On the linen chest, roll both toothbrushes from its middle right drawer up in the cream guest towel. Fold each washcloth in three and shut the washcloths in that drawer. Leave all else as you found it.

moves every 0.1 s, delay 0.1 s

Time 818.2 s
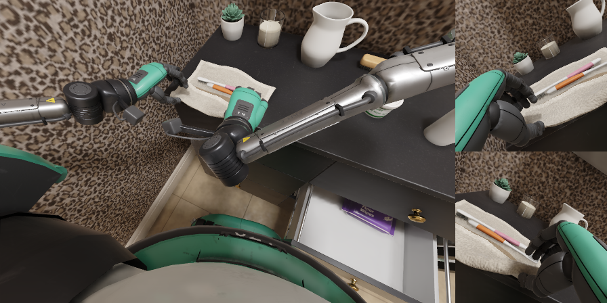C564 R505586324502586551535452580033t515523625i521571625m504571626r488568621l472571610e572524290 L466589343539586533458548423033t515477624i521429625m504430625r488431622l473429610e376524262 E514555

R506490512493501504500t500499500i500501500m500501500r500504500l500503500 L507490514492499504500t500501500m500498500l500497500
R507490515492501504500t500492500i500508500m500508500r500509500l500509499e518491494 L508489517491499504500t500507500i500493500m500492500r500492500l500492500
R508490516492501505500e518491493 L509489518490499504500
R509491517491501505500t500497500i500503500m500503500r500503500l500502500 L509490520489499504500t500503500m500497500r500497500
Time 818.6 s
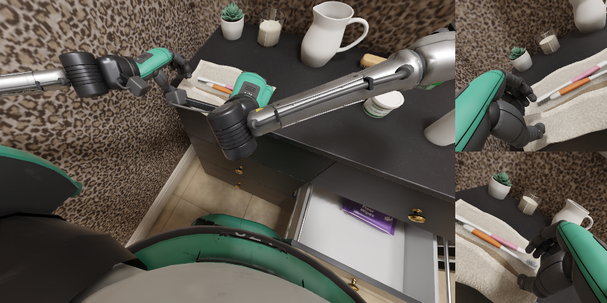C564 R507582329498591542538462584038t515521625i521573625m504573626r488574622l472576609e579521288 L469585349534591524457537418039t515480624i521427625m504426626r487426622l473424610e378525267 E514555

R510492519490500506500t500498500i500502500m500502500r500502500l500501500 L510491522488499505500t500502500i500498500m500499500r500499500l500498500e512546524
R510495521490500506500m500501500l500501500 L512495524488500505500t500501500r500499500
R511496523490501506500 L512499524489501505500
R511498523490502505500e510500495 L513499526491501505500
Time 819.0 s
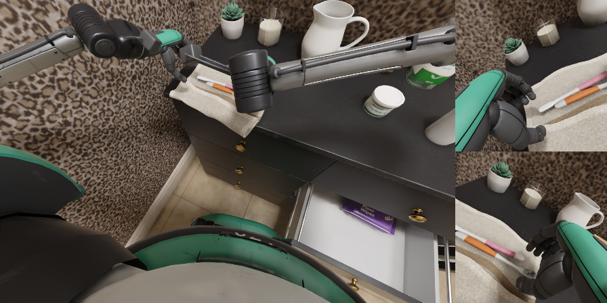C564 R510579337491595529541477588043t515518625i521576625m504576626r488576622l472578609e586519284 L473582358528596508456520413043t515482624i521424625m504424626r487424622l473421610e383542276 E514555

R512501524491503505500e506501497 L513502527492501505500
R512503525491503505500e504503498 L514503528492501505500
R512506525490503505500e501505500 L514505529492501505500
R512506525491503504500 L514506528493500505500
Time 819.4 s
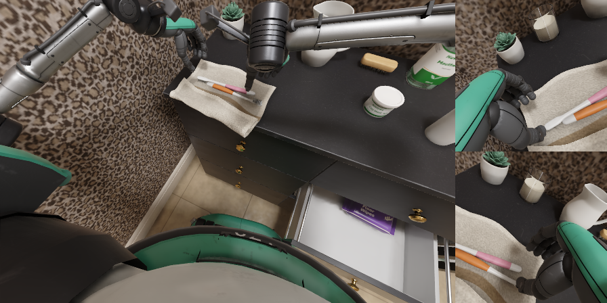C564 R515580347485598515545493589044t515518625i521576625m504576626r488577621l472579609e590521283 L479584369521598495453505412044t515482624i521424625m504424626r487423622l473421610e396555290 E514555

R510508522492502503500 L512508526494500505500
R508506519494502503500 L510506522495501504500
R507505514496501502500 L507505516497501503500
R505504508498501501500 L505504509498500501500
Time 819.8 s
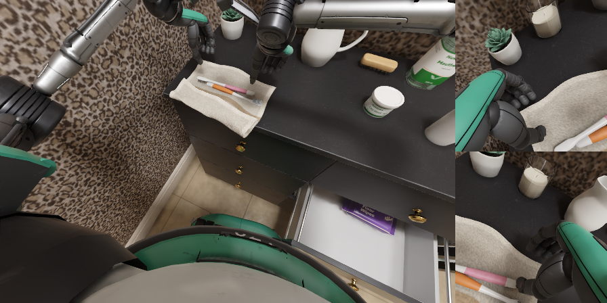C564 R519583355480598504548506588044t515518625i521576625m504576626r488577621l472579609e588523284 L483587378514598485451494413044t515482624i521424625m504424626r487423622l473421610e409558301 E514555

L502501504
hold
R500499500500500500500
hold
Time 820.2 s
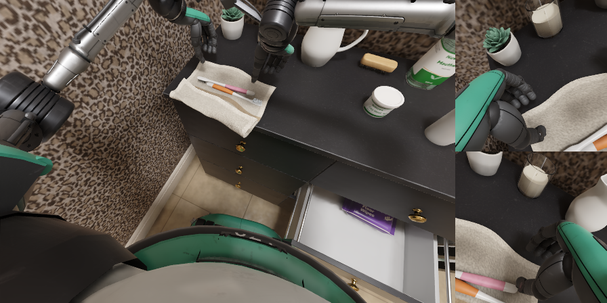C564 R520584356480598503548507587044t515518625i521576625m504576626r488577621l472579609e588524284 L484587380514598484452493413044t515482624i521424625m504424626r487423622l473421610e413558303 E514555

hold
R500501499499500501500 L500501499499500501500
R500503499497501502500 L500503499497500502500
R500505499495501503500 L500505500495501504500
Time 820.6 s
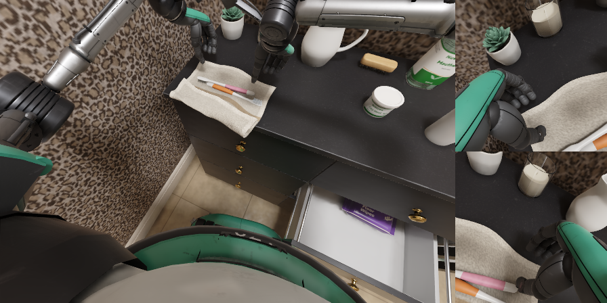C564 R520585356479598502548509587044t515518625i521576625m504576626r488577621l472579609e588524284 L484588380513598483452491413044t515482624i521424625m504424626r487423622l473421610e413558303 E514555

R500506498493501503500 L500506500494502505500
R500507498492501504500 L500507500493502505500
R500508498492501504500 L500507500493501505500
R500508498493502504500 L500507499492501505500
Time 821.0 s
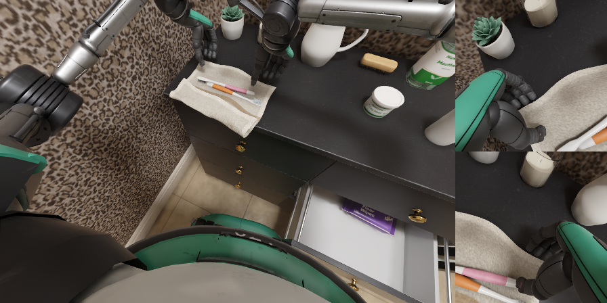C564 R519587355474596492549520585044t515518625i521576625m504576626r488577621l472579609e588526284 L484591380506596474451480415044t515482624i521424625m504424626r487423622l473421610e417557306 E514555

R500507498493502504500 L500507499492502505500
R501507498492501504500 L500507499493502504500
R501507498492501504500 L500507500494501504500
R500506499494501503500e497502501 L500505500495501504500
